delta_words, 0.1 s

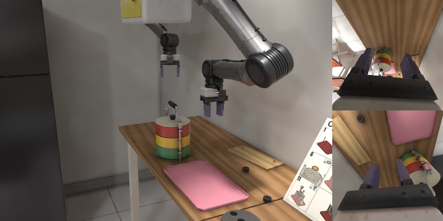R 183 343 1162, 1 100 -4, -95 0 -32, 42. L 18 256 1576, 0 99 -14, 100 0 0, 70. Base. Camera 562, 0 27 96, 100 1 0

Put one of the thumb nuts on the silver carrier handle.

R right 46 down 22 near 28 tipaway 1 L right 0
